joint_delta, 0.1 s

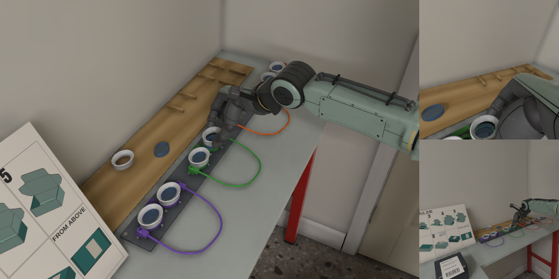R joints 11 -9 96 -8 -43 51, 561 -73 794, 35 29 -89, 65 -76 0, 27, tips 20 24 149, 20 86 150, 8 54 76, -13 51 67. Torso joints 736. Base. Camera 218 587 1428, 36 -66 -66, -88 -47 0

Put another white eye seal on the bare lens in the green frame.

R500500500500500500485t499512497i501489498m500500501r500501500 B500500500
